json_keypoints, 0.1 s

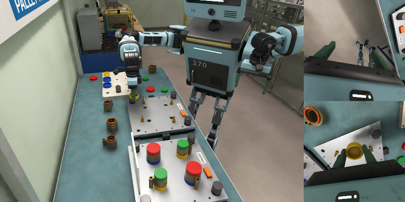R 576 -227 1014, 0 0 -100, -79 -61 1, 49. L 373 294 1127, 0 0 -100, 0 -100 0, 110. Base. Camera 1296 372 1589, -69 -46 -55, -55 83 0
{"right": {"points": [576.7, -226.4, 1133.9, 603.5, -205.9, 1013.7, 548.7, -247.8, 1014.1]}, "left": {"points": [373.1, 293.6, 1247.1, 373.1, 228.7, 1127.0, 373.1, 358.7, 1127.2]}, "base": [0.0, 0.0, 0.000]}

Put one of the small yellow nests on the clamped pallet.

{"right": {"points": [591.7, -167.1, 1132.9, 615.1, -149.2, 1012.8, 568.1, -185.2, 1012.9]}, "left": {"points": [373.1, 293.8, 1247.1, 373.2, 228.8, 1127.1, 373.2, 358.8, 1127.1]}, "base": [-0.1, -0.2, 0.000]}
